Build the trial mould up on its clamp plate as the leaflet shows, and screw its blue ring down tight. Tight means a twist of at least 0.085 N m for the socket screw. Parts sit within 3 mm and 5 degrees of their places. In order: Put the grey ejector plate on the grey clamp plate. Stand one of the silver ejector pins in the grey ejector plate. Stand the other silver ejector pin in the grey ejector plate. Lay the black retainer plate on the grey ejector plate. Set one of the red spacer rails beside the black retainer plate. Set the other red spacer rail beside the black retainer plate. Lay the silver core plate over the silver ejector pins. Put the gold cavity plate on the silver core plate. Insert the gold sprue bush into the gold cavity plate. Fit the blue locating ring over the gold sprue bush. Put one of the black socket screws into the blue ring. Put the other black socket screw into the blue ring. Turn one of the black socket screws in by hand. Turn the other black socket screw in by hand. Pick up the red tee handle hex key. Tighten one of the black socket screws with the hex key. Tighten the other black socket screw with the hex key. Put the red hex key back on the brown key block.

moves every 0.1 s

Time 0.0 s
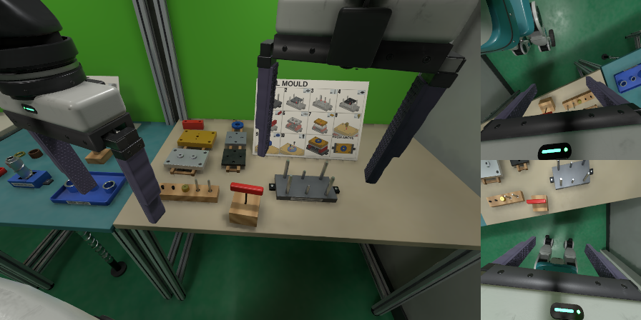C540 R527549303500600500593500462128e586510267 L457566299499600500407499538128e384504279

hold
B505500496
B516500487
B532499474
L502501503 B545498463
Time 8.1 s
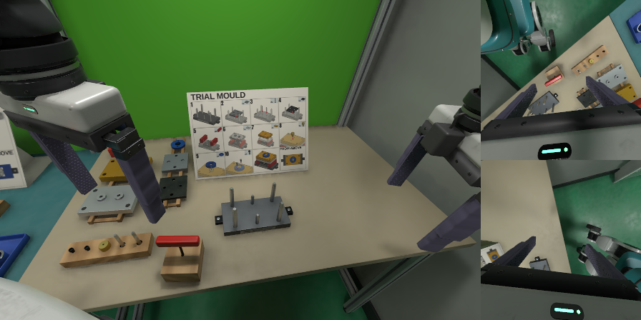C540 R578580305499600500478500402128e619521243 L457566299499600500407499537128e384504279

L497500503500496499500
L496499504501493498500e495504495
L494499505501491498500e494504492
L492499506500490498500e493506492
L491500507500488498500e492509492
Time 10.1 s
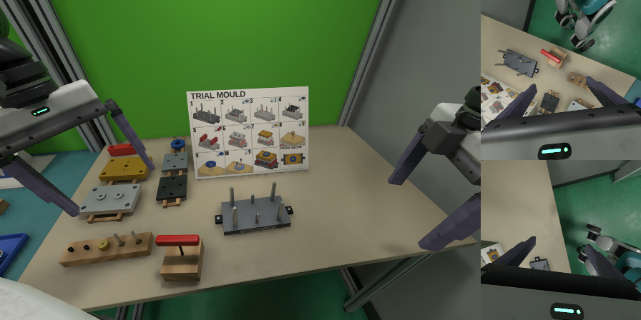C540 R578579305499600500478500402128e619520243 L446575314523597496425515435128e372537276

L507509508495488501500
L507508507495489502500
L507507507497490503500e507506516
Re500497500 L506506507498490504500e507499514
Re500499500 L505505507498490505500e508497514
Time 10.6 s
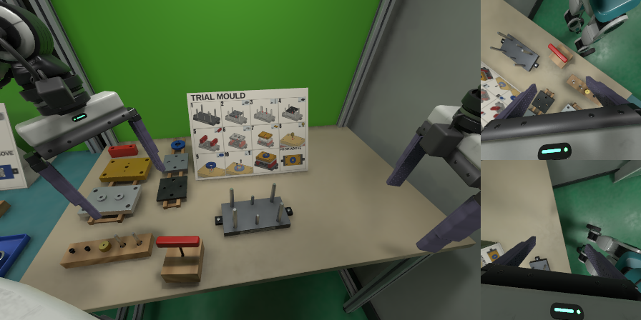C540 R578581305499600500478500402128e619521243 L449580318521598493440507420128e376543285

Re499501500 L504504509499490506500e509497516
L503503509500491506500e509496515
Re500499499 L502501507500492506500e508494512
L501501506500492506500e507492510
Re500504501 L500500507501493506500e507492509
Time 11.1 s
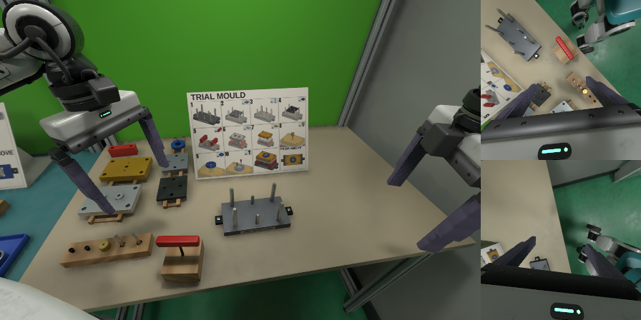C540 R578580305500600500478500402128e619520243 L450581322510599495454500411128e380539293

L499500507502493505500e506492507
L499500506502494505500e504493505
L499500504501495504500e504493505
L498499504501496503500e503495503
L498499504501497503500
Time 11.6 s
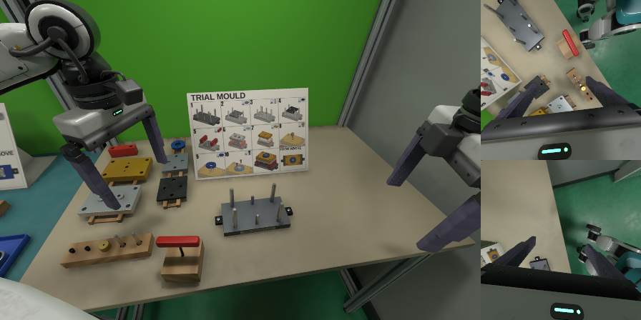C540 R578580305499600500478500402128e619521243 L450581325502600498464499407128e383536296

L499499503501497502500
hold
hold
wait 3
L500500499
hold
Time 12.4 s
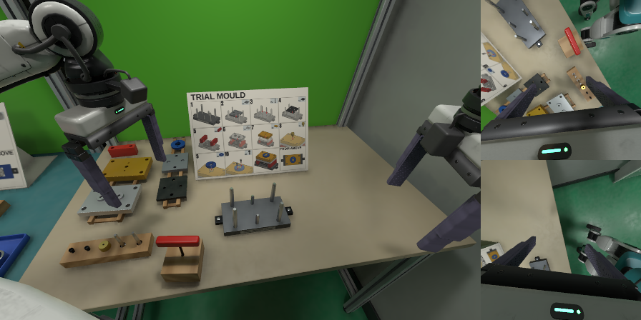C540 R578580305499600500478500402128e619521243 L449581326501600499466499406128e383535296

hold
L499500501500499500500
L499499504500495500500
L499499507500489500500
L499498514500479500500
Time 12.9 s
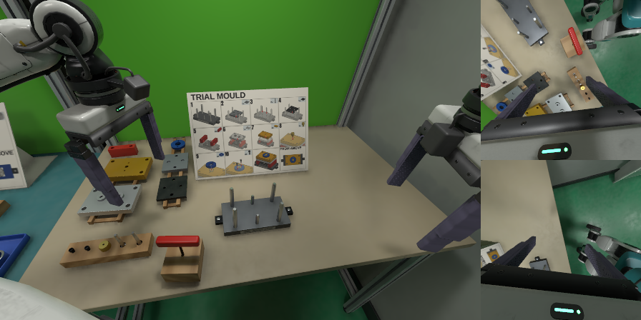C540 R578580305499600500478500402128e619521243 L449580327501600499474499403128e384535297

L498497521500469500500
L497497524500464501500
L497497524501463501497e506493506
L497497524501463500500
L496496524501462500496
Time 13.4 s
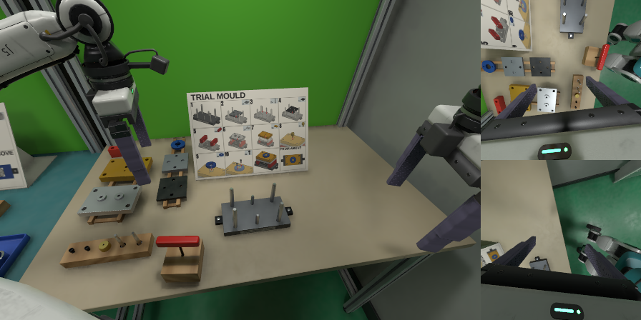C540 R578580305500600500478500402128e619521243 L447579340501600499539499408126e387533300

L496497525500462500500
L497496526500462500500
L497496525501462500500
L497497524501462501500
L497497524501463500500e510492507
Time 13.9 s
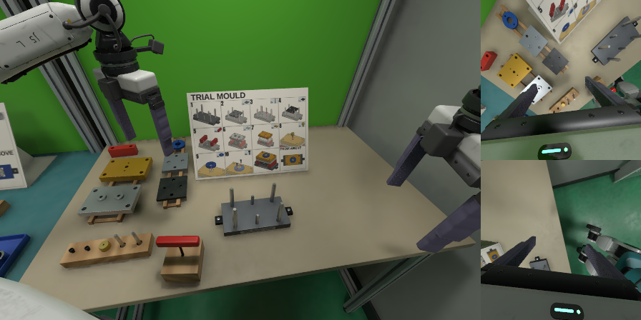C540 R578580305500600500478500402128e619521243 L445577353501600500590499457124e392531305

L496497525501463500497
L496496525501462500500
L497497524500462500496
L497498525500462501500
L497497525501462501500
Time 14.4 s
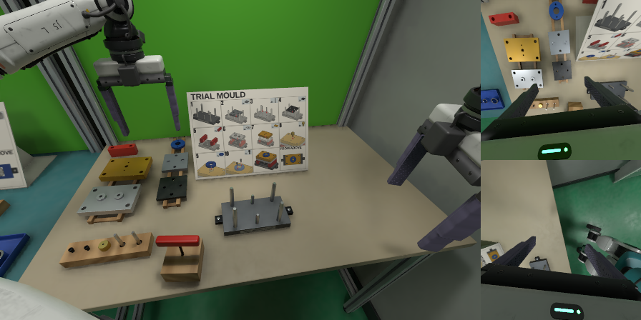C540 R578580305500600500478500402128e619521243 L443575366500600500596500528120e399527310

L497497525501463500500
L497497525501463500500
L497496525500462500503
L498496525500462500497
L497497525501462501500
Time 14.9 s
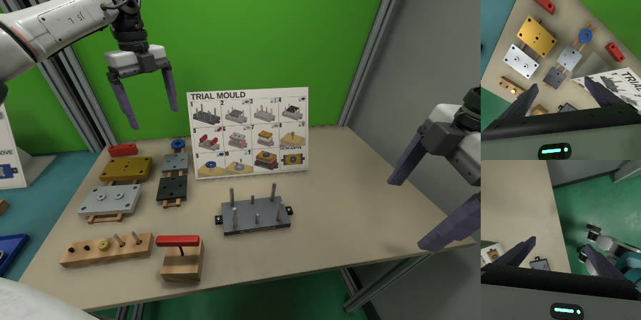C540 R578580305500600500478500402128e619521243 L441573380501600500554500584120e410525316

L497500525501463501500
L497508524501465500500
L498518521501468500500
L497531517500475501500
L497542512500481501500e503514504
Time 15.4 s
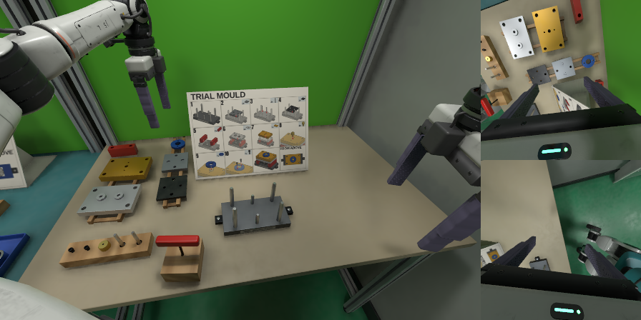C540 R578580305500600500478500402128e619521243 L440580391500600500494500600117e421527321

L499550507501489500500e494518502
L500553504501495500500
L500554502
L501550501
L500542500
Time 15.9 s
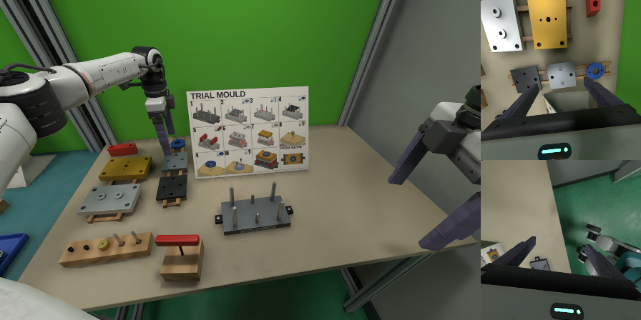C540 R578579305500600500478500402128e619521243 L440608393499600500483500599117e419538322

L500532500
L500522500
L500515501
L500510501
L501506500
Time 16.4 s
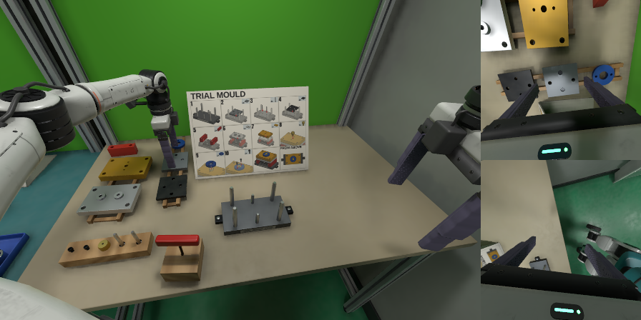C540 R578579305499600500478500402128e619521243 L440620393499600500483500599117e420543322

hold
L500500500
hold
hold
L500507501
L500513502
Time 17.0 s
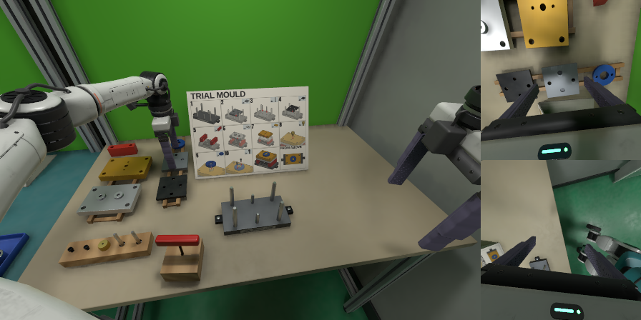C540 R578579305499600500478500402128e619521243 L440621394499600500483500599117e420544323

L500516501
L500514501
L500510500
L500506500
hold
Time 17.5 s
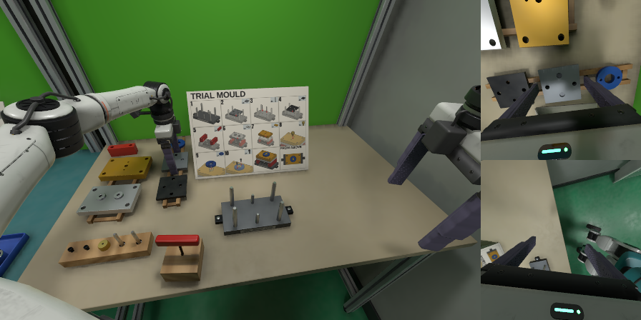C540 R578579305499600500478500402128e619521243 L440628394499600500483500599117e422547323

L500501500
L500500500500500500460
L499500500500500500460
L500500500500500500460
L500500500500500500460
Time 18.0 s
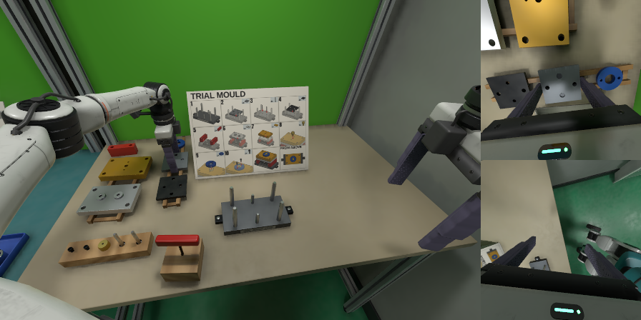C540 R578579305499600500478500402128e619521243 L440628394499600500483500599096e422548323

L500500501500500500460
L500500501500500500490
L500500500500500500490
L500500500500500500490
hold
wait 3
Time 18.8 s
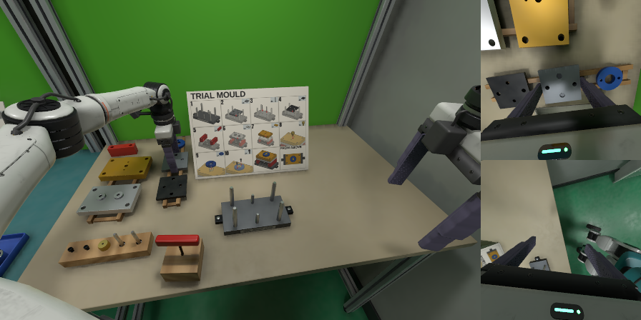C540 R578579305499600500478500402128e619521243 L440628394499600500483500599096e422548323

L500492500
L500481500
L501462501
L502446500
L502441500
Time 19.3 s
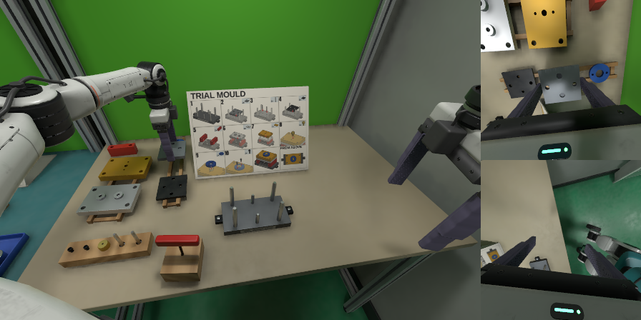C540 R578579305500600500478500402128e619521243 L440611394499600500483500599096e420541322

L501443500
L501444500
L501443499
L501442499
L501443500
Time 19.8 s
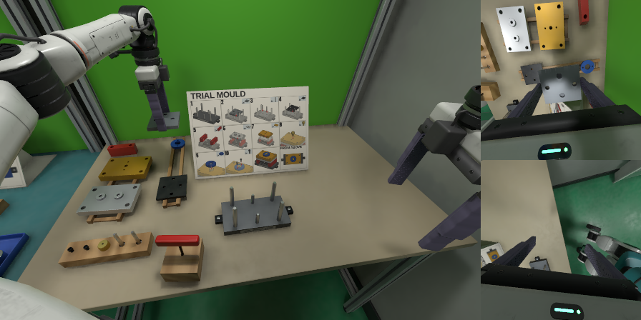C540 R578579305500600500478500402128e619521243 L440582394500600500483500599096e425529322

L501455499501501500500
L501468499501502500500
L500475499e517487500
L500475500500501500500e529488501
L502473498500504501500e535489500
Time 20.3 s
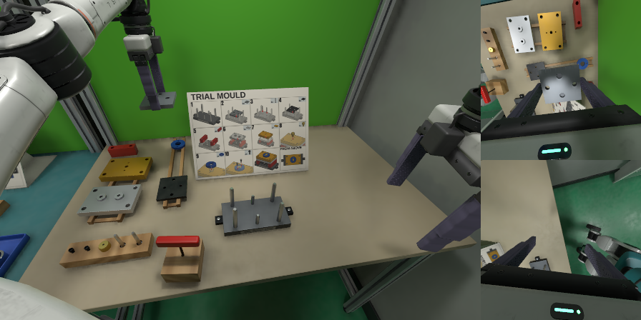C540 R578580305500600500478500402128e619521242 L440566394500600501486499599096e437521322

L509471491500510501500e531487497
L513472489500515500500e504486495
L513480489500517500500e474490494
L512493488500517500500e465495495
L512500488499517500500e472499495
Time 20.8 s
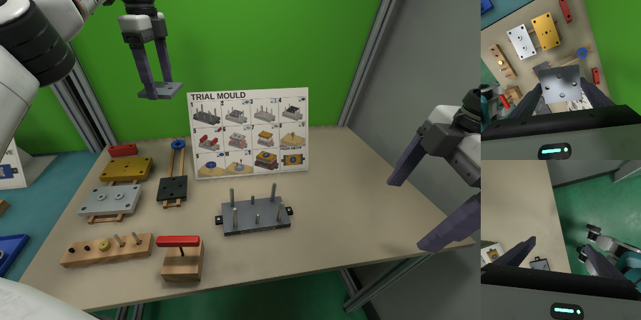C540 R578580305500600500478500402128e619521243 L447558389499600501515499599096e435515320

L517501487500519499500e477500496
L524508481500527499500e474504495
L528517476499534500500e475509496
L530520475499537500500e480509497
L529521474499537500500e485510498
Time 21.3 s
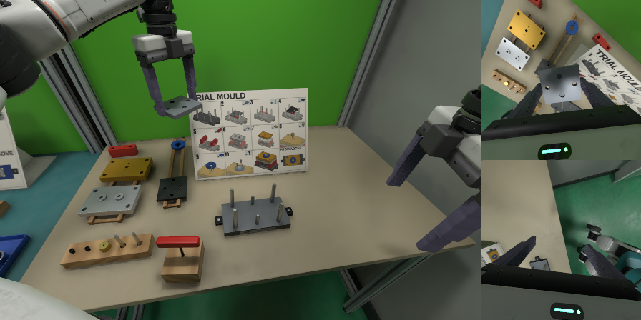C540 R578581305499600500478500402128e619521242 L460567378500600501567500574096e421519319

L530521474500537499500e490510499
L531521474500538499500e494509500
L530520475499538500500e499508502
L530520477499537500500e503508504
L530520477500536500500e505508504
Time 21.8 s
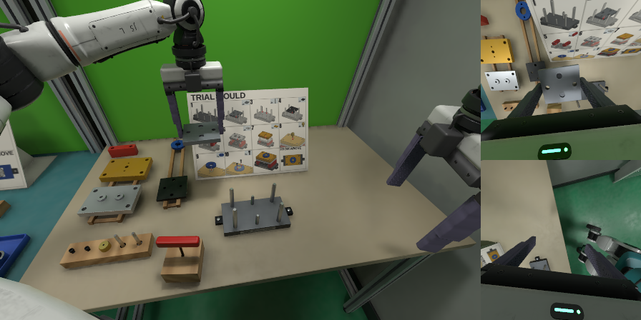C540 R578580305499600500478500402128e619521243 L476580365500600500599500512096e419524319

L530519477500537500500e508508504
L531518476499537500500e510507505
L531519476499537500500e511507505
L529520477500537499500e512507505
L529521476500537499500e513509505
